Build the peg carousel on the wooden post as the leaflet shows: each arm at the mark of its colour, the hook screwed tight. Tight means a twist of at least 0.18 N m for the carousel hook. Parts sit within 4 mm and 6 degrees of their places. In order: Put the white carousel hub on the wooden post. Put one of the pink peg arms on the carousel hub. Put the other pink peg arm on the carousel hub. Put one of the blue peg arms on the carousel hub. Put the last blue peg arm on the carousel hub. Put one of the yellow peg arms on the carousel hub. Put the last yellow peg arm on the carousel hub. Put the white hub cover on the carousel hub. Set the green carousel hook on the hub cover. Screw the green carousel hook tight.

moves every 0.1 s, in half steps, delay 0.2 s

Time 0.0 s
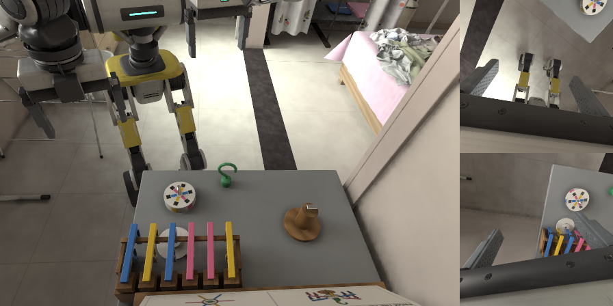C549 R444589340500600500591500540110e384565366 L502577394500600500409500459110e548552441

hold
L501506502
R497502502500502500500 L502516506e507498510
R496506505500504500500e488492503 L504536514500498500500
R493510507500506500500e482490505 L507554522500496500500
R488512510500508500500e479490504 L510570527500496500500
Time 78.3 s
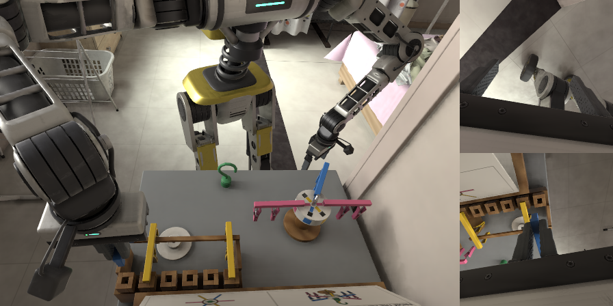C549 R466607289500600500401500489011e421546345 L597694410500600500423500436110e639588439

R546502515502462499500
R546504515500462500500
R546502515500462500500
R548498514500462500500e522488486
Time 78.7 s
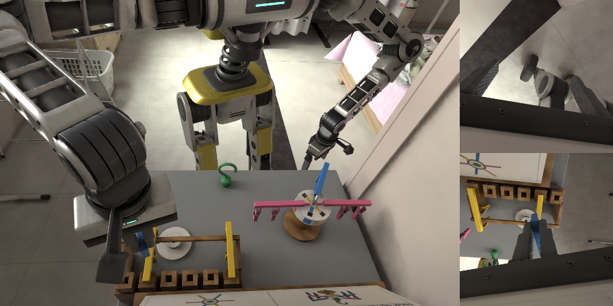C549 R475605292500600500407500464011e424544343 L597694410500600500423500436110e639588439

R547500512499460498500e525488483
R547500512499460498500
R548500511502462499500
R549500513500462500500
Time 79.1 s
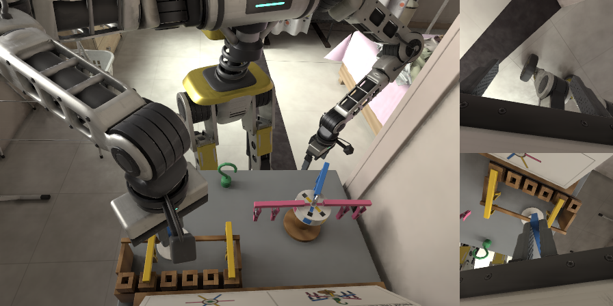C549 R485605295500600500421500439011e429542339 L597694410500600500423500436110e640589439

R549500516500462500500
R547500517500462500500
R546500515500462500500
R546502515500462500500
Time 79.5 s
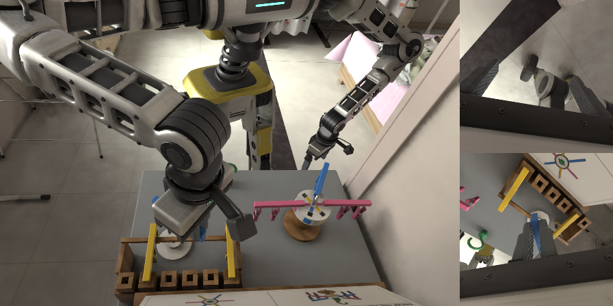C549 R497605298500600500445500417011e435541336 L597694410500600500423500436110e639589439

R546502515500462500500
R546500515500460500500
R549498516501460497500e534492487
R549500516501462497500e537490487
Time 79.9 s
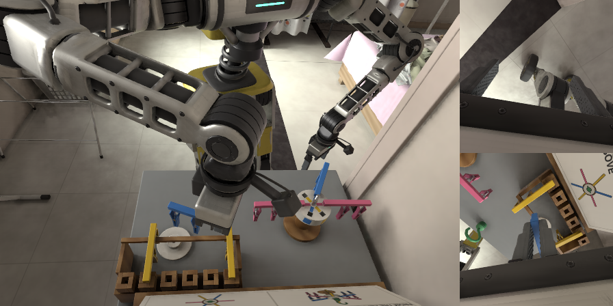C549 R506605301500600500467500406011e441541332 L597694410500600500423500436110e639589439

R549500513500462500500
R549500513500462500500
R549500516500462500500
R547500517500462500500
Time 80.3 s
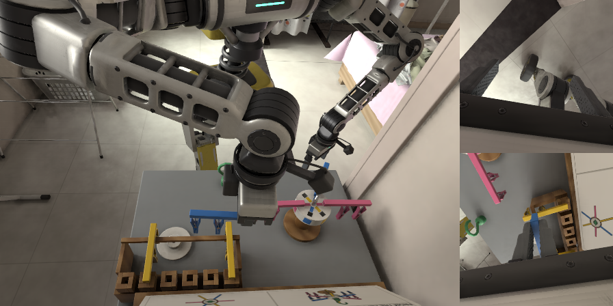C549 R518605305500600500500500400011e449539329 L597694410500600500423500436110e639588439

R546500515500462500500
R545500513499462498500
R545500513499462498500
R545500513500462500500
